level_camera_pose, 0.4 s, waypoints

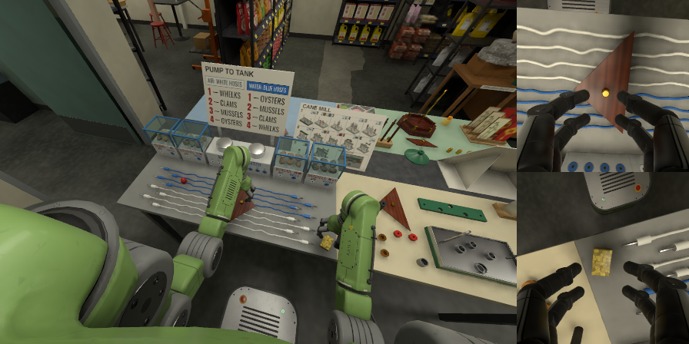R 287 720 235, 0 100 0, -88 0 47, 54, tips 18 -35 147, 18 35 147, -18 35 146, -18 -35 146. L -75 714 414, 0 100 0, -98 0 21, 35, tips 18 25 147, 18 -26 146, -18 -25 147, -18 25 147. Base. Camera 1655, 0 79 61, 100 0 0
R572680309500600500412500547054t500500500i500500500m500500500r500500500 L481678354500600500402500521035t500500500i500500500m500500500r500500500 B500500500

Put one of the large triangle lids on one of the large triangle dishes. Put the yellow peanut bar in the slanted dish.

R572684308500600500418500557054 L481681359500600500402500521036t500499500i500499500m500499500r500501500
